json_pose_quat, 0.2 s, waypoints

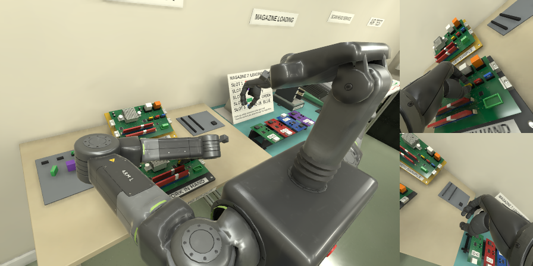R 410 -330 251, 0 0 -100, 100 0 0, 15, tips 15 32 125, 24 61 126, 6 62 125, -10 41 66, -22 39 59. L 410 -27 54, 13 0 -99, -99 -7 -13, 0, tips 15 -43 124, 16 -57 126, 7 -45 63, -10 -43 56, -22 -42 51. Camera -52 347 638, 58 -56 -59, -59 -79 16
{"right": {"position": [0.410, -0.330, 0.251], "rotation": [0.000, 0.706, 0.708, -0.002], "gripper": 0.015, "thumb": [0.015, 0.032, 0.125], "index": [0.024, 0.061, 0.126], "middle": [0.006, 0.062, 0.125], "ring": [-0.010, 0.041, 0.066], "little": [-0.022, 0.039, 0.059]}, "left": {"position": [0.410, -0.027, 0.054], "rotation": [0.046, -0.729, 0.681, -0.046], "gripper": 0.000, "thumb": [0.015, -0.043, 0.124], "index": [0.016, -0.057, 0.126], "middle": [0.007, -0.045, 0.063], "ring": [-0.010, -0.043, 0.056], "little": [-0.022, -0.042, 0.051]}}

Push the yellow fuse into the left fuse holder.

{"right": {"position": [0.411, -0.330, 0.251], "rotation": [-0.001, 0.706, 0.708, -0.002], "thumb": [0.015, 0.031, 0.125], "ring": [-0.010, 0.041, 0.065], "little": [-0.021, 0.039, 0.059]}, "left": {"position": [0.409, -0.026, 0.044], "rotation": [0.044, -0.730, 0.681, -0.041], "thumb": [0.018, -0.067, 0.113], "index": [0.021, -0.030, 0.114], "ring": [-0.010, -0.042, 0.056], "little": [-0.022, -0.042, 0.050]}}
